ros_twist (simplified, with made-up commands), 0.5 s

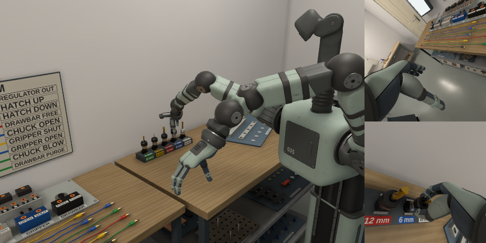R 284 -740 951, -1 1 -100, -27 -96 -1, 28, tips 13 19 105, 21 60 105, 5 59 105, -9 36 48. L 571 72 1155, 0 0 -100, -100 0 0, 81, tips 13 10 103, 18 -89 104, 3 -89 105, -11 -90 102. Base. Camera 872 690 1579, -38 -86 -35, -91 42 -3

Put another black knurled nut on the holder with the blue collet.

right_twist: {linear: {x: 0.002, y: -0.001, z: 0.000}, angular: {x: -0.01, y: 0.01, z: -1.52}}
right_gripper: {position: 0.014}
right_thumb: {thumb_x: -0.002, thumb_y: -0.006, thumb_z: 0.001}
right_index: {index_x: 0.001, index_y: 0.004, index_z: 0.000}
right_middle: {middle_x: 0.000, middle_y: 0.002, middle_z: 0.000}
right_ring: {ring_x: 0.000, ring_y: -0.002, ring_z: 0.002}
left_twist: {linear: {x: 0.000, y: -0.001, z: 0.000}, angular: {x: 0.00, y: 0.00, z: 0.00}}
left_gripper: {position: 0.081}
left_thumb: {thumb_x: 0.000, thumb_y: 0.000, thumb_z: 0.000}
left_index: {index_x: 0.000, index_y: 0.000, index_z: 0.000}
left_middle: {middle_x: 0.000, middle_y: 0.000, middle_z: 0.000}
left_ring: {ring_x: 0.000, ring_y: 0.000, ring_z: 0.000}
cmd_vel: {linear: {x: 0.000, y: 0.000}, angular: {z: 0.000}}
